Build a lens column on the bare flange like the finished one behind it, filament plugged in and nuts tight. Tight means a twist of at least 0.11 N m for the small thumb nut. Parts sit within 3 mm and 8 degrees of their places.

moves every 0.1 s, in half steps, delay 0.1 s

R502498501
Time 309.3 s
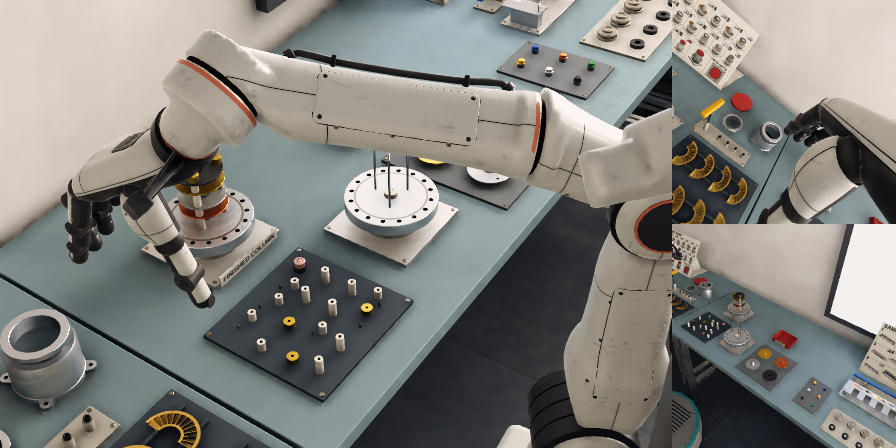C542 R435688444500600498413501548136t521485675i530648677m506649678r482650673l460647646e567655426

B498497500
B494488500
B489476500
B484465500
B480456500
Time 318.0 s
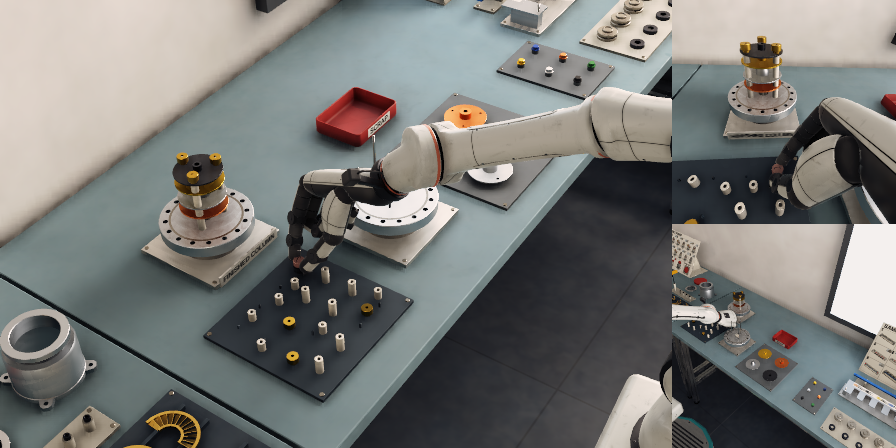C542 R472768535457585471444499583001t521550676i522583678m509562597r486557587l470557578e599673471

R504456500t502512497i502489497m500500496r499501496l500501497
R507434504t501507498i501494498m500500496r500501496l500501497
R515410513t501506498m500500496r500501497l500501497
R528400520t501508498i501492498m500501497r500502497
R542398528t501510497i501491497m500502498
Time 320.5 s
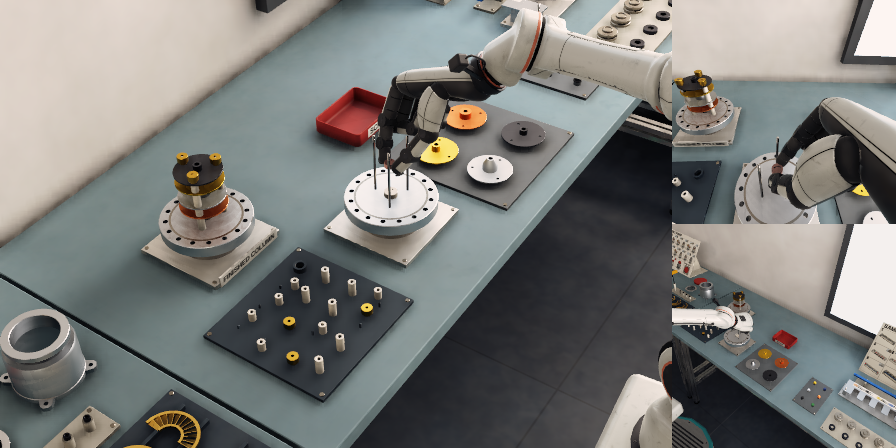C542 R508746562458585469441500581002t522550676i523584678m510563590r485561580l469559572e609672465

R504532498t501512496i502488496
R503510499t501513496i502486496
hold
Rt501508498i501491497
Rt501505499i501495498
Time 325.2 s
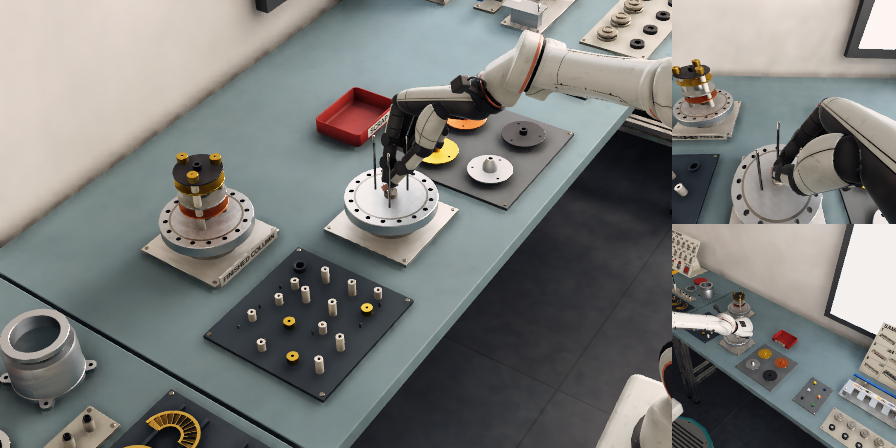C542 R508751562456584469441499581000t522564676i524574678m509562597r486559586l470557578e608672467

R498522495
R499522493
hold
R501524494
hold
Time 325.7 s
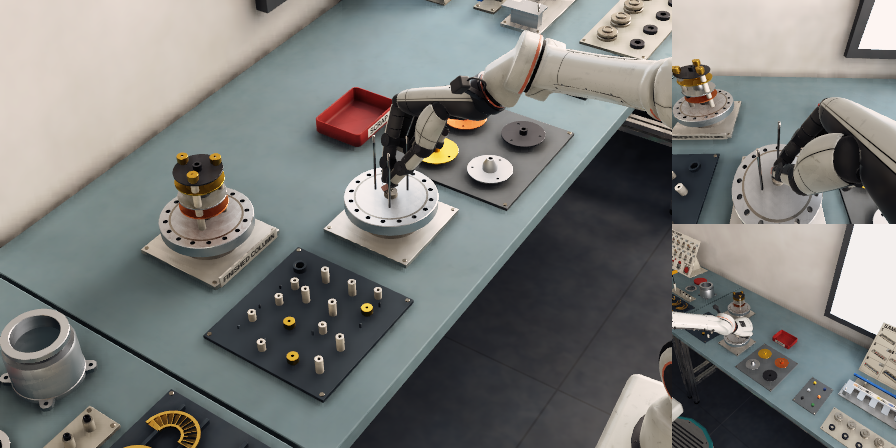C542 R508751562456585470441498581000t522564676i524574678m509562597r486559586l470557578e608672467

R502524497
R501524498
R499524497
R498524496
R497524494
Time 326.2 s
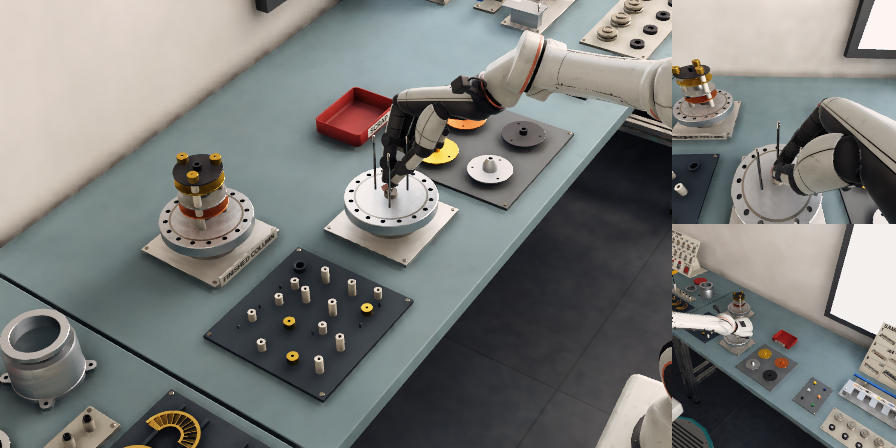C542 R508751562456584470441498581000t522564676i524574678m509562597r486559586l470557578e608672467

R498530495
R498534496
R498536496
R498538496
hold
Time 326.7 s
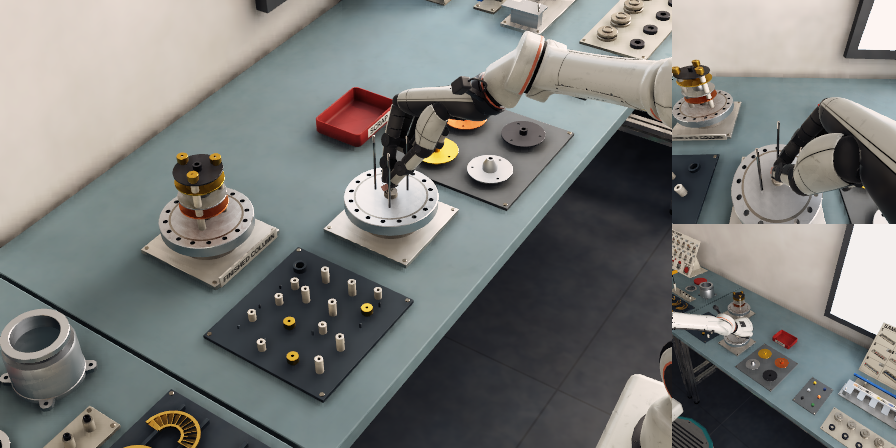C542 R508752562456584470441498581000t522564676i524574677m509562597r486559586l470557578e608672467

R498538495
hold
hold
R498528495
R499516493
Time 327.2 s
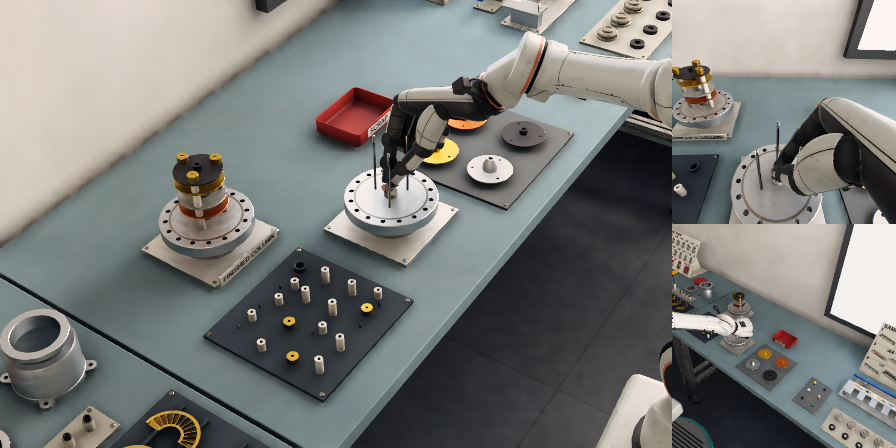C542 R508752562455584470441498581000t522564676i524574678m509562597r486559586l470557578e608672467

R498508495
R498500495
R500492496m500500501r500500501
R498486496t501503499l500500501
R498482496t501499499i500498499m500500502r500499502l500500502
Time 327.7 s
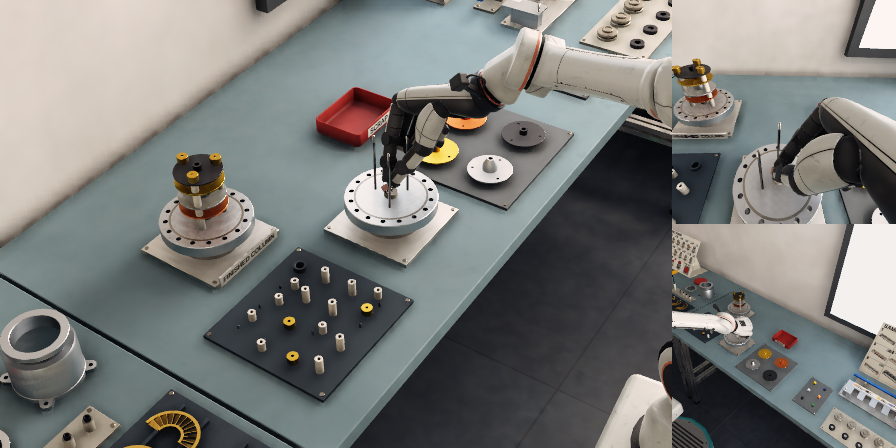C542 R508750562457585469441500581000t520562676i523575678m509562597r486559586l470557578e608672467

R498480495t501490500i499506500m500499505r500498504l500500502
R498480495t501485500i498512500m500498506r500498505l500500502
R497480494t501487500m500499505r500499504l500500502
R497486494m500501504r500500503l500500502
Rt500497500m500501503l500500502
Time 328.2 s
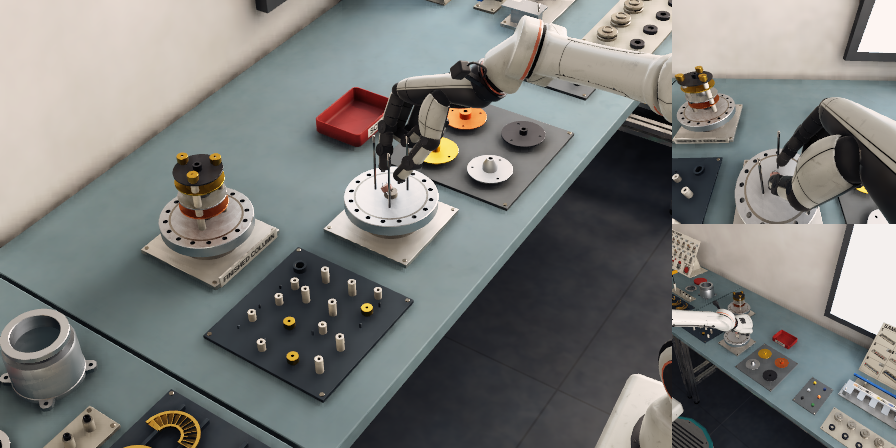C542 R508746562457585469441500581006t521546676i522586678m509562605r486557592l469557582e609672466

Ri500502500
Rm500499501l501499501
R498502496500502500500l501499501
R497504498489508499500l501499501
R496508500481514496500m500499499
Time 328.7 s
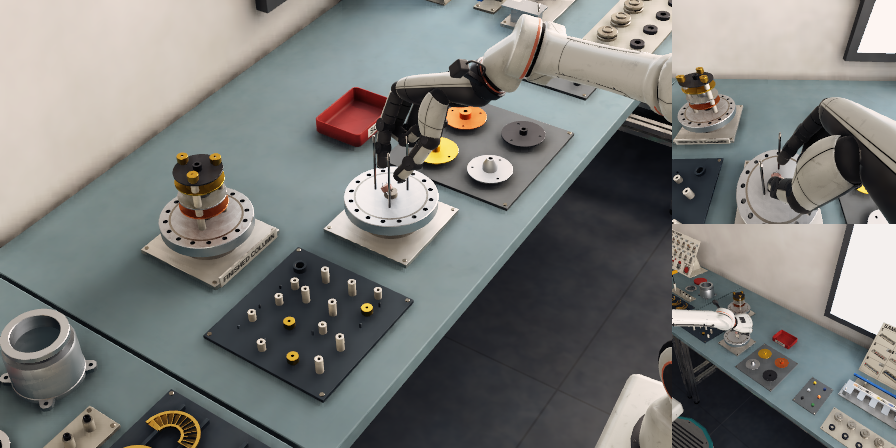C542 R508746561457584468442501581009t521545676i522587678m509563607r486557594l470556584e609672466

R496512500477518496500
R497512501475518495500m500498499
R498512503474518497500
R498510503474518497500
R498510503475518495500
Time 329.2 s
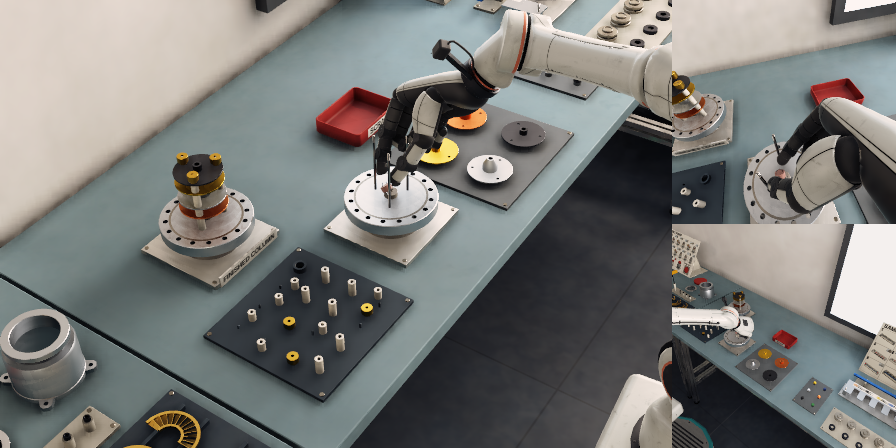C542 R508748562454578457454520587008t521545676i522587678m509561606r486557594l470555584e606672470

R496508502475518495500m500500499
R497510501474518497500t502501500
R499510502476516498500m500501500
R497508501485510498500t505502500
R496502500497504498500
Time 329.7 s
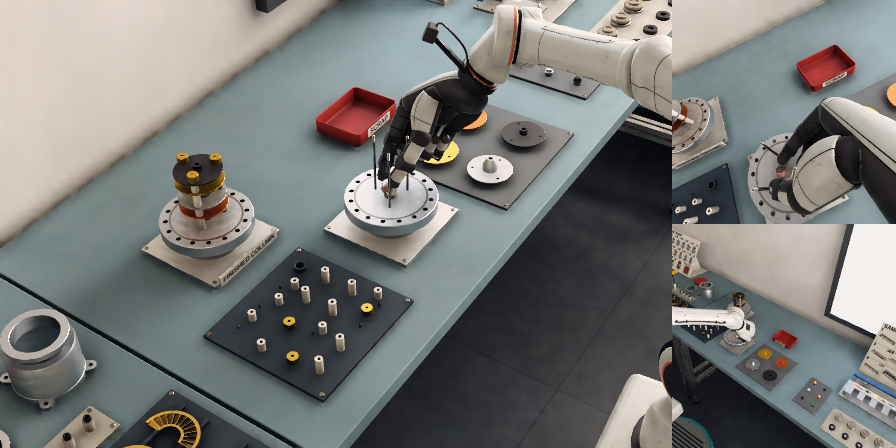C542 R508751562449567447470544585010t518543676i522587678m509562606r486557594l470555584e603673476

Rt507503500
Rt507504500
R497502498t508505500
R495508497t509505500
R495516497
R493522496t509506499
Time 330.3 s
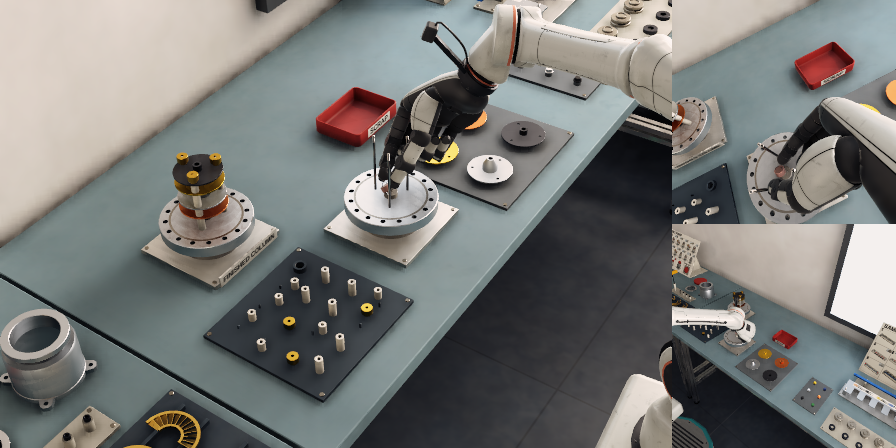C542 R508752562449567447470544585011t519542677i522588678m509562606r486557594l470555584e603673477

R491524495t508507499
R491522495t508508499
R491520495
Rt508509498
hold
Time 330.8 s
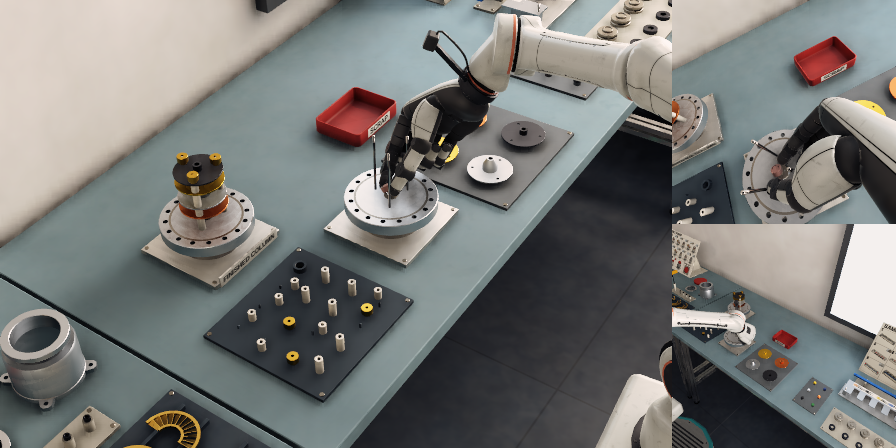C542 R509756562449567446470545584012t520542677i522588678m509562606r486557594l470555584e602674478

Rt509510498
R490508497
Rt505508498
R489506496t502509498i500497499m500500498r500500499
Rt502512497i501494498m500499495r500501496l500501497
Rt503514497i501492498r500500496l501501496
R493508496m500500495r500500496
Rm500500495r500500496l501501497
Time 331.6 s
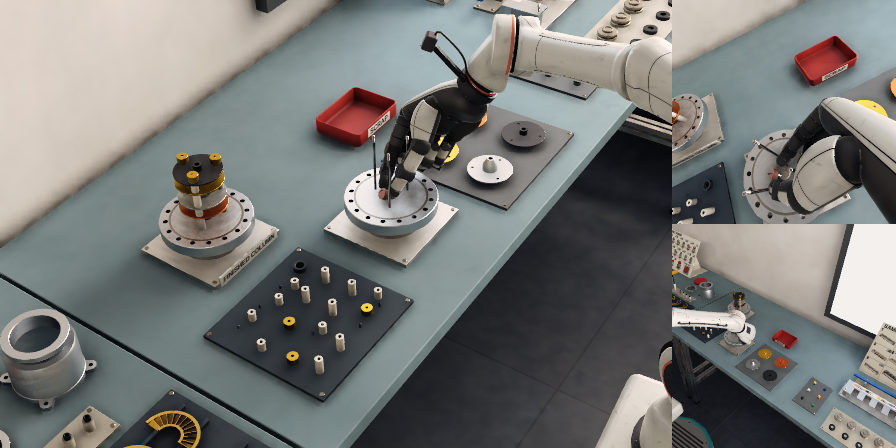C542 R508756562449567446470545584008t517543677i523582676m509561602r486557590l470556581e602674478

Rt505513497m500500496r499500496l500501497
Rm500500496r499501496l500501497
Ri500498499m500500496r500501496l500501497
Rt505512497m500500496r500501496l500501497
Ri500499500m500500496r500501496l500501497
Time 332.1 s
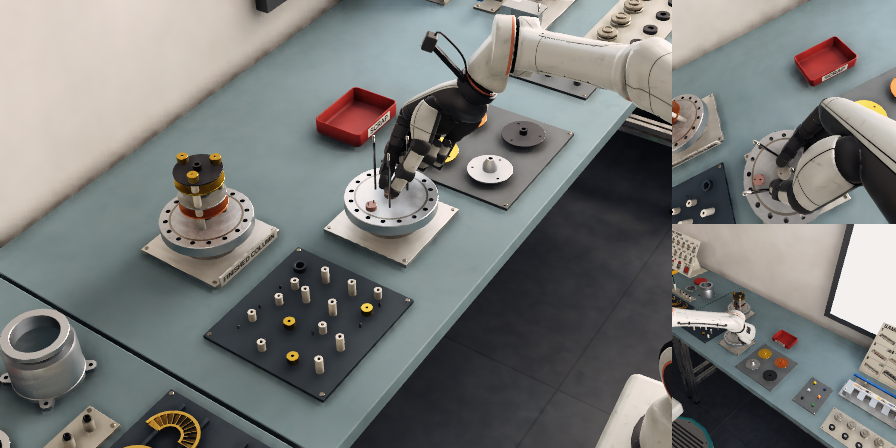C542 R508756562449567447470544585008t517543677i523582676m509562595r486558584l470558576e602674478

R498500496t505513497i500498499m500501496l500501497
R499490497i500497499r499502498
R501482498m500502498
R500474500r499502499
R501460503
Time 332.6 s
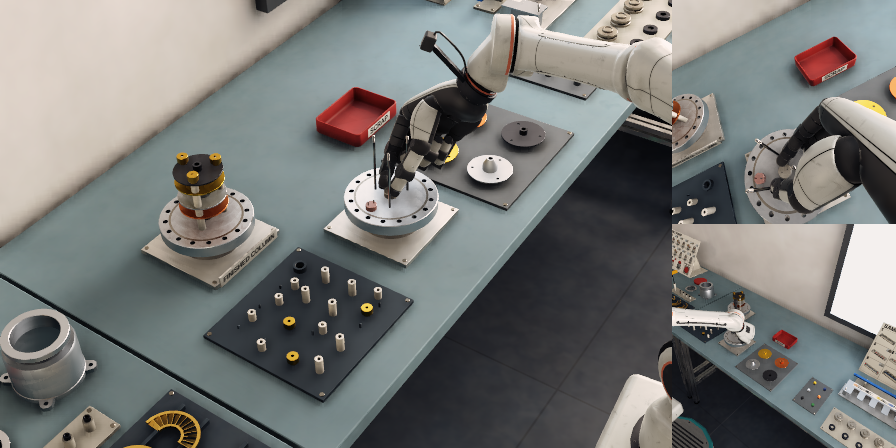C542 R508755561449568447471544585007t516545676i523584677m509563590r486560580l469559573e602673477

R500448504i500499500
R498434503t506509498r500501499
R496422502t506500501i499507503m500498512r501497510l501497509
R496416502t507500501i499506502
R497420501t508500500r500498508
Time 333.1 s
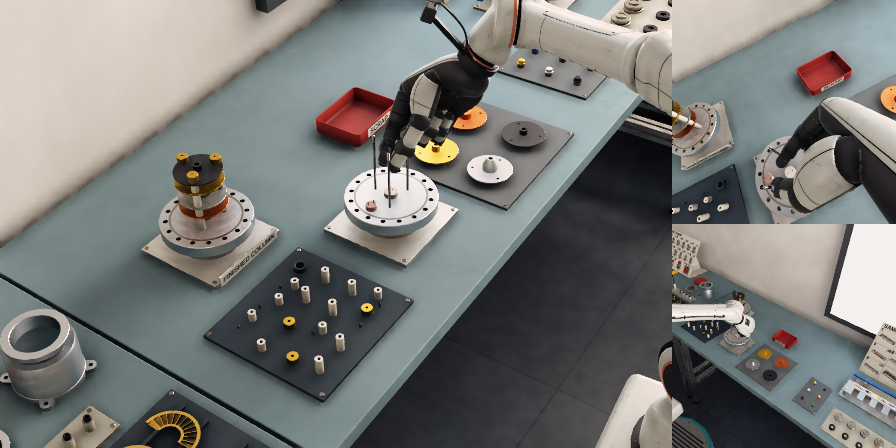C542 R508741561449568448471544585005t516546676i523582677m509563592r486559582l469558575e604673474

R493438496506494494500t509501500m499500503r500500503l500500502
R490462494516488484500t502501500m499500503r500500503l500500502
R489478491521486480500t498500500m500500503r500500503l500500502
R490482490522484478500m500500503r500500503l501500502
R491484488522484478500m500500502l501499501
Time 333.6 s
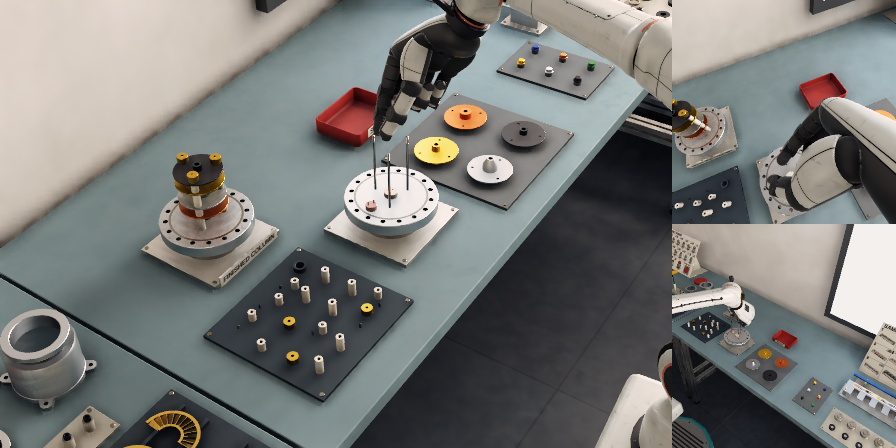C542 R506728561459577452470538587007t523546677i522587678m509562603r486557592l469556583e603673474

R488488489522486478500t499500500l501499501
R488492489521486480500m500500501
R489494487521486480500
R489496487522486478500
R488498489522484478500
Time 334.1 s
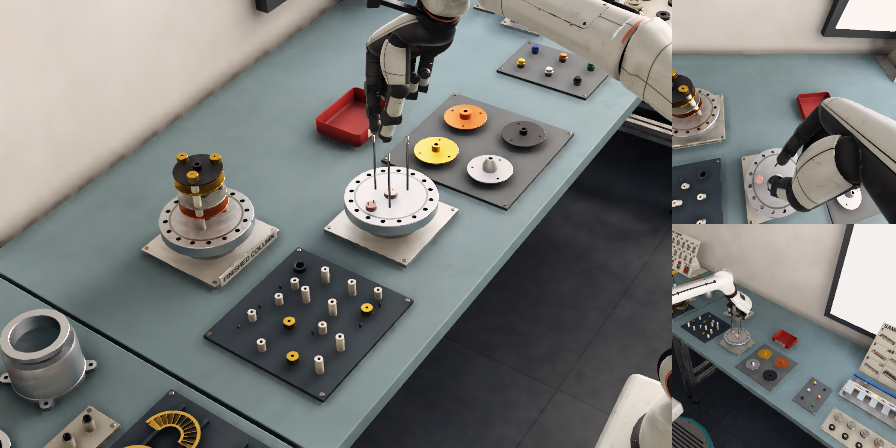C542 R505725559480591464465528590007t521546677i522587678m509562605r486557594l470555584e600673474

R487500486522484478500
R489500487521486480500
R489500487521486480500
R489502487522486478500
R487506486522486478500
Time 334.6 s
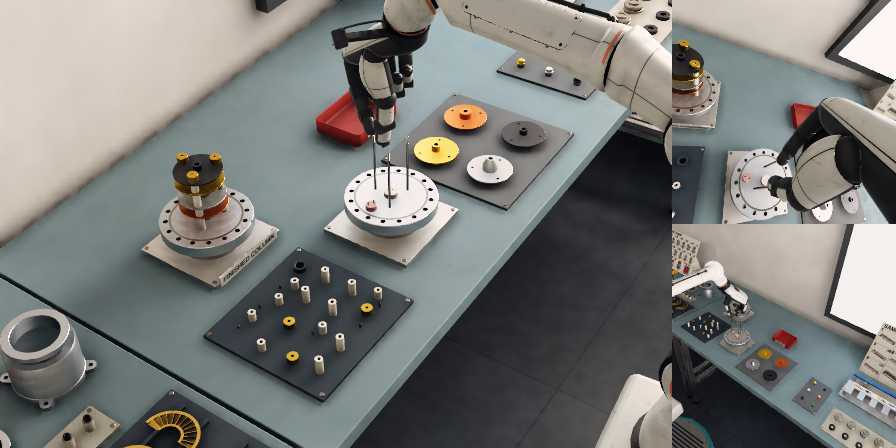C542 R502725557505599485457516589007t521546677i522587678m509562605r486557594l470555584e597673473

R489512487520486477500
R490520485520486477500
R492524486522486478500
R493524484522486478500
R493526484521486480500
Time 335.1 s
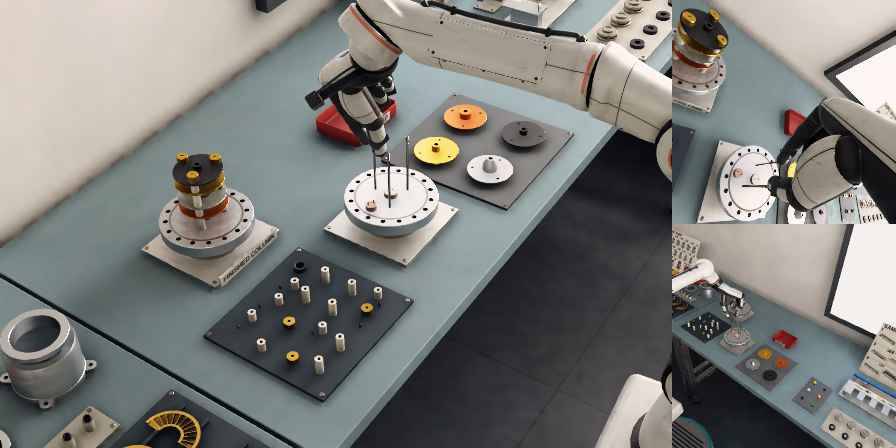C542 R499728554527596508448508585007t521546677i522587678m509562605r486557594l470555584e594674471

R494528487521486480500
R496528491522486478500
R496528491522486478500
R495528493522486478500
R497528494522486478500
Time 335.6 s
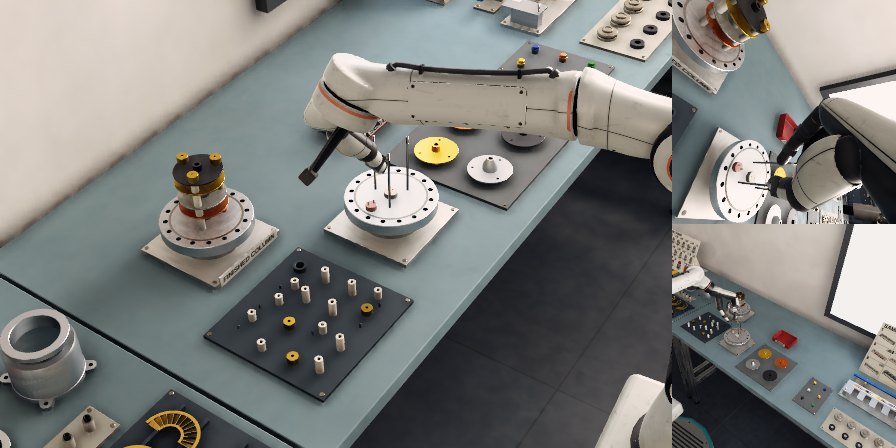C542 R497735552543585531438502578007t521546677i522587678m509562605r486557594l470555584e592674470

R497528494519486479500
R498528492519486479500
R498528492522486478500
R498528492522484478500
R500528491521486480500
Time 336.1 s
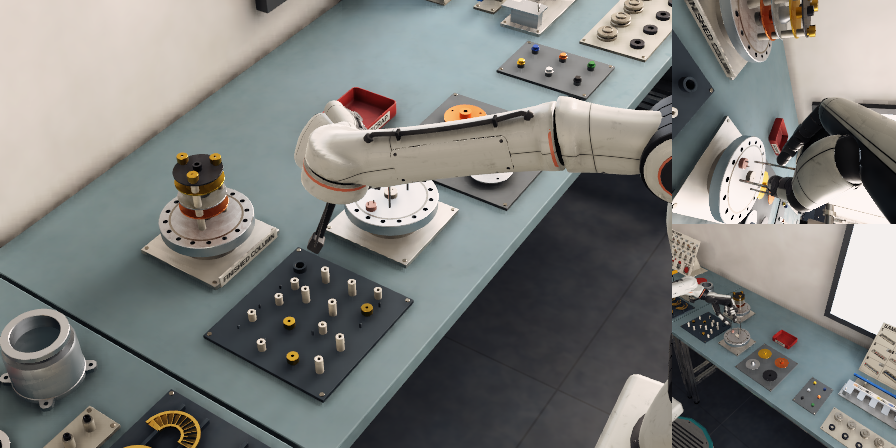C542 R496741550553566553428501570007t521546677i522587678m509562605r486557594l470555584e588675468

R501520494515490486500
R501508498
hold
hold
hold
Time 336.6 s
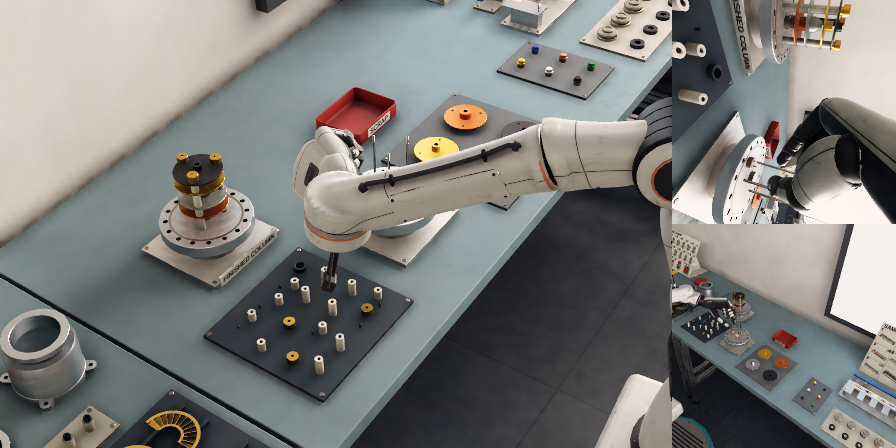C542 R495745549555554564423501564007t521546677i522587678m509562605r486557594l470555584e586676468

hold
hold
R505498503
hold
hold
hold
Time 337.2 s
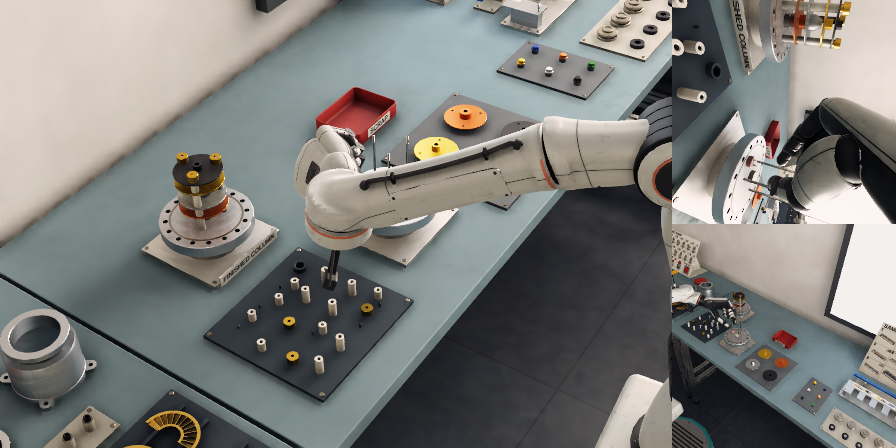C542 R496745550555554564423502564007t521546677i522587678m509562605r486557594l470555584e586676468

Rt500499500i499502500
Rt499489502i498514503
Rt499469504i498532504
Rt501456502i498547500
Rt502457497i500542495
Rt501472495i502524495
Rt500484496i502512497
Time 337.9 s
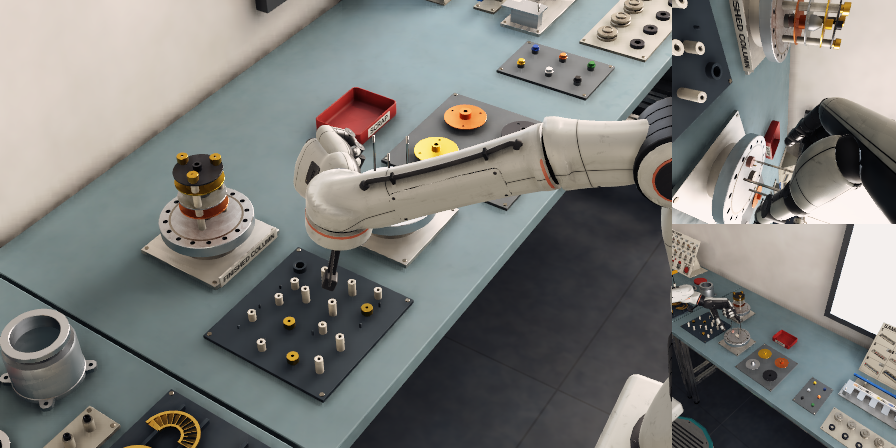C542 R496745550555554564423502564077t522501679i520636679m509562606r486557594l470555584e586676468

hold
hold
R503502499t500507501i500491502
R502504501t500513501i500489502
R503504502t500514501i500490501
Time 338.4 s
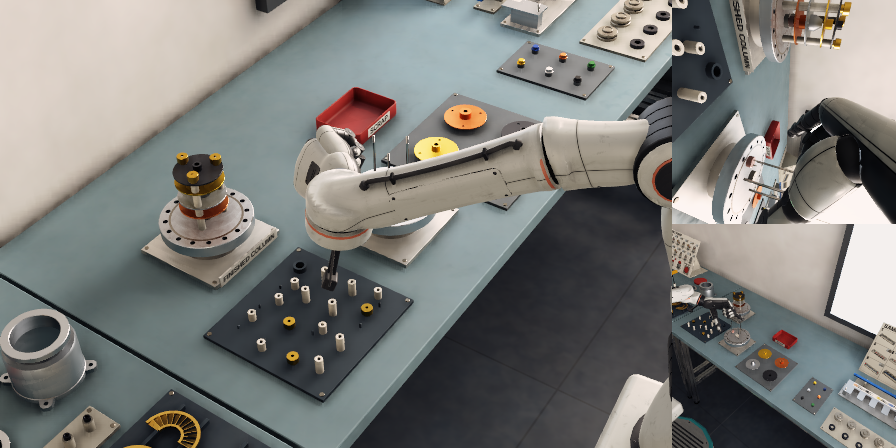C542 R496745550555554564423502564095t522487676i522645677m509562606r486557594l470555584e586676468

R503504502t500512500i500490500
R502504501t499512500i499489500
R502506501t500512500i500489500
R503506502t500512500i500489500
R505508503t500510500i500490500
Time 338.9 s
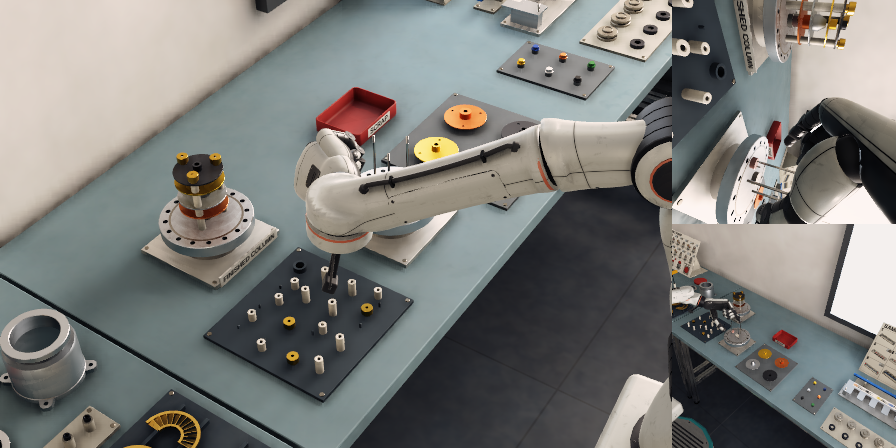C542 R496747550555554564423502564063t521509677i521626678m509562606r486557594l470555584e585676468

R503508502t500509497i500489496
R503510502t500508492i500489489
R502510504t500510484i501488481
R502512504t500506487i502489483
R502512504t501503491i502490491
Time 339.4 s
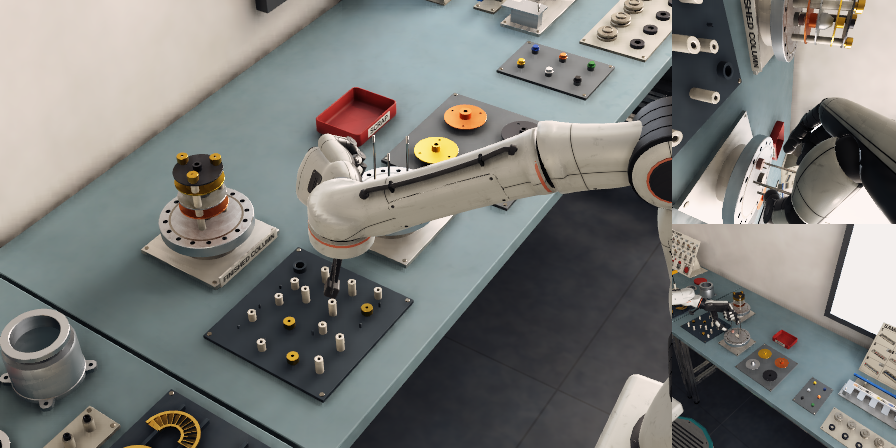C542 R496750551555554564423502564035t522526668i522605666m509562606r486557594l470555584e584676468

R505510503t502507493i502490498
R503506502t502512495i501495500
Ri500496500
Rt501506499
hold
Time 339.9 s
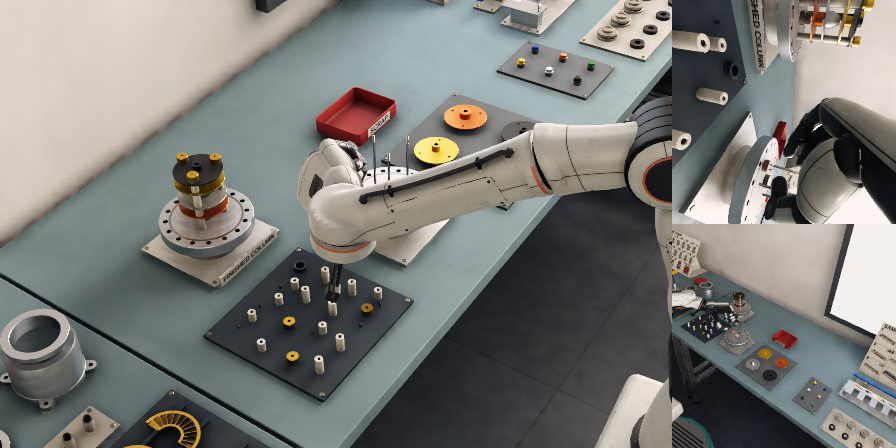C542 R496752552555554564423502564016t524540655i525592657m509562605r486557594l470555584e584676469

hold
R506502501t500498499i501498499
R509508505t500500499i501496499m500500498r500500498l500500498
R507514504t500501500i500499500m499500500r499500500l500500501
R505518503t500502500i500499500m499500500r499500500l500501500
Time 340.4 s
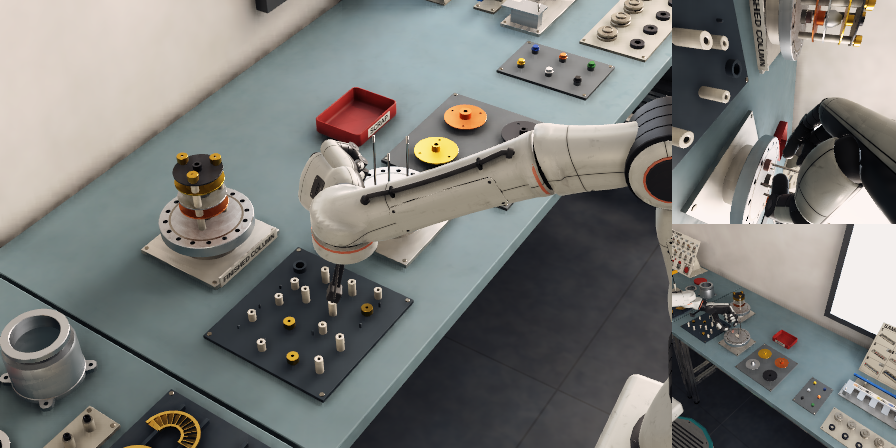C542 R497753552555554564423502564013t524541654i525589656m509562605r486557593l470555584e584676469

R504516500i499502500m500500501r500500501l500500501
R503514502
R502508501
R502504501
hold
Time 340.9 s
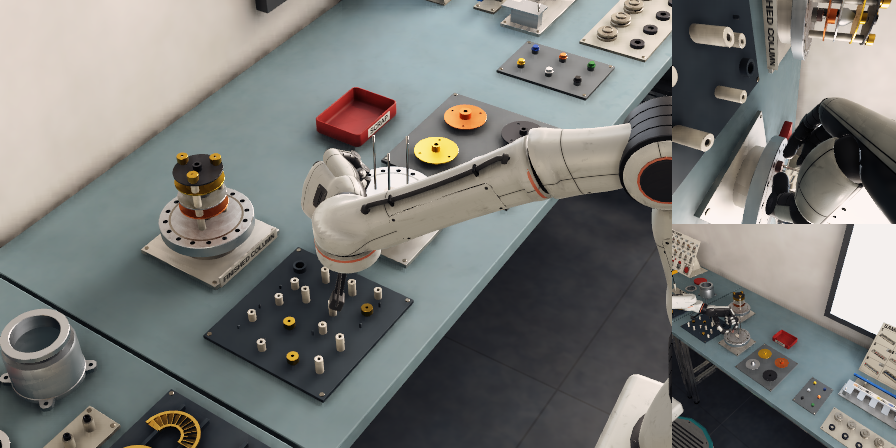C542 R497758552555554564424502564012t524543654i525591656m509562605r486557594l470555585e583677469

R502500501
hold
hold
R505498503
R507498504t500502500i500497500
R506500501t500505500i501495500
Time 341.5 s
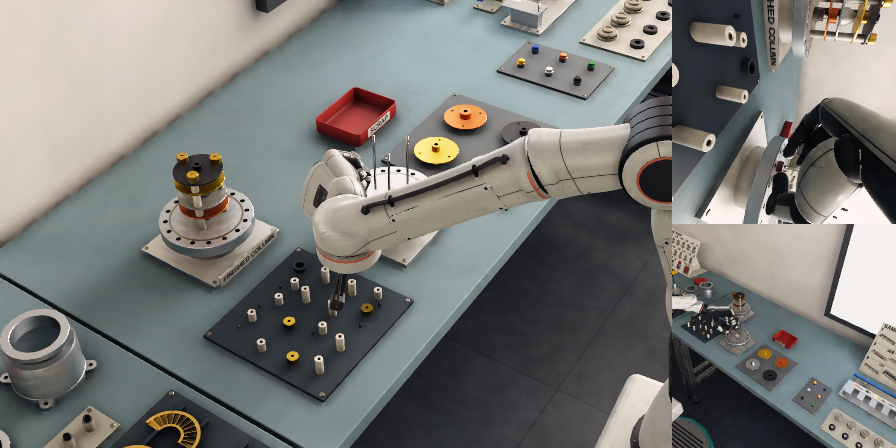C542 R497758553555554564423502564012t524543654i525591656m509562605r486557594l470555585e583677469

R504502500
Rt500503501i500495500
R502500501i500495500
Rt500502500i500495500
Rt501503500i501495500
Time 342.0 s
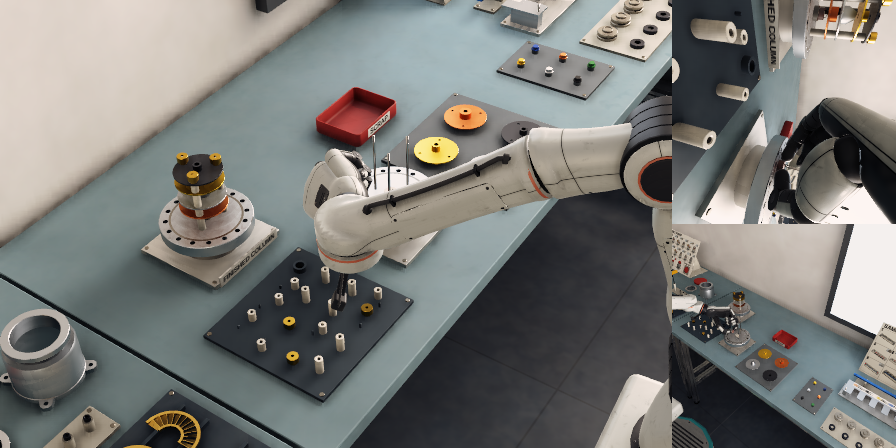C542 R498758553555554564423501564003t524548655i525584657m509561605r486557594l470555585e583677469

Rt501504500i501495500
Rt500500499i500498499
Rt501502498i501497497m500500498r500500497l501500498
Rm500500495r500500496l501501496
Rt501504499i501496499r500500496
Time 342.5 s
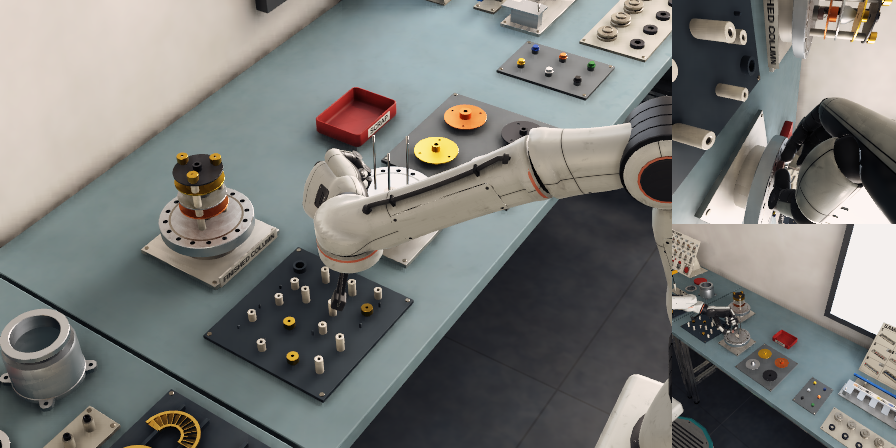C542 R498758553555554564423501564001t524549654i526582656m509562604r486557592l470556583e583677469

Ri500496499m500500495r500500496l501501496
R503502499m500500496r500500496l500501497
R503502499m500500496r500501496l500501497
Rm500501496r500501497l500501497
R503502499
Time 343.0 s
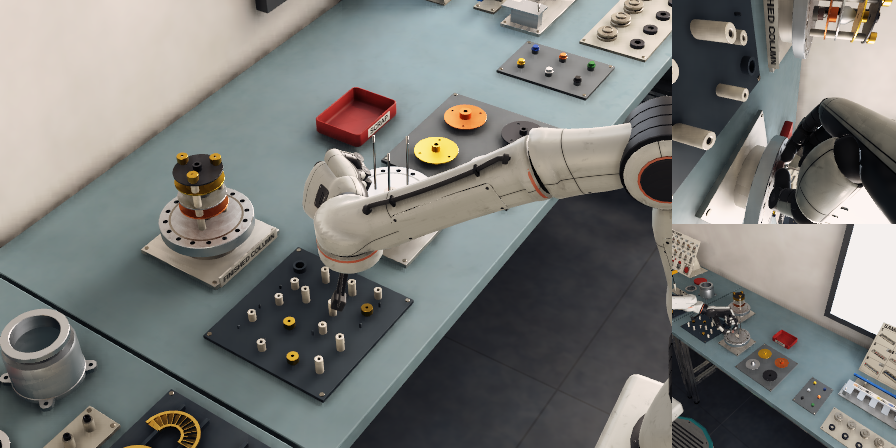C542 R498758553555554564423501564001t524549654i526581657m509562596r486558586l470558577e583677469

Rm500501498r499502498
hold
hold
R503496499
R501492498
R501486498r500501499l500500499
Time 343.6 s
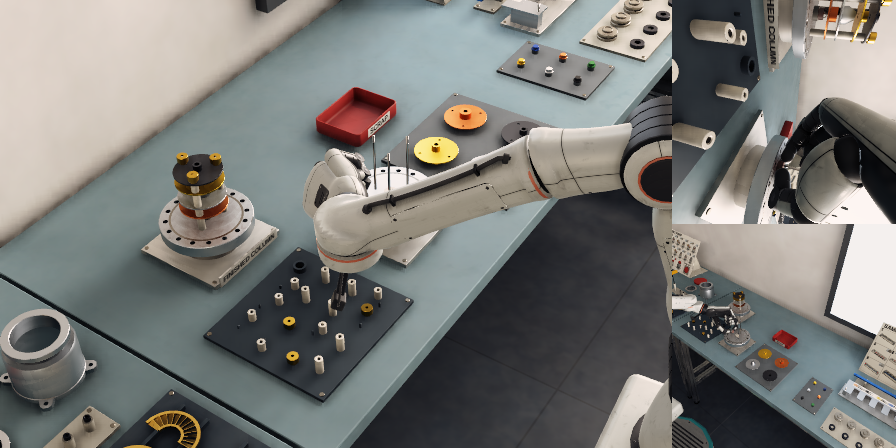C542 R498758553555554564423502564001t524549655i526581657m509563593r486559584l470558576e583677469

R499484497t500502499i500498499
R499480497m500500501r500500501l501499501
R499480497m500500502r500499502
Rm500500503l501499502
R503496499
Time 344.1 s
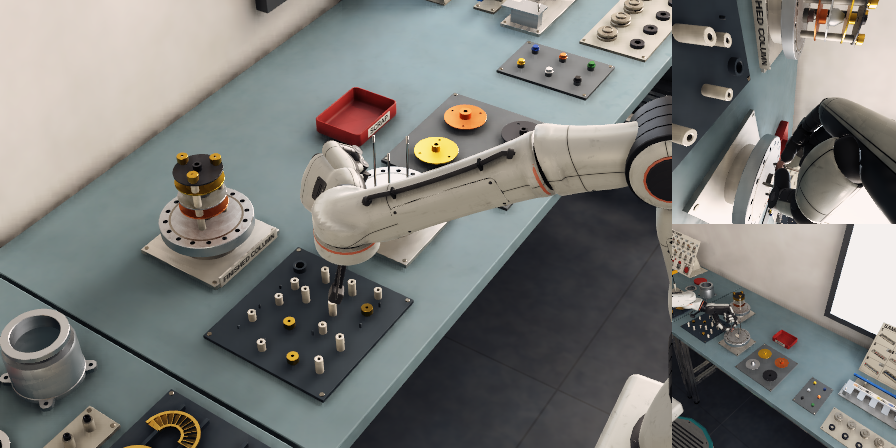C542 R497753552555554564423502564001t524549655i526581656m509563594r486559585l470557576e584676469

hold
hold
R497492498488500509500
R491488495477500519500
R488484493473500524500
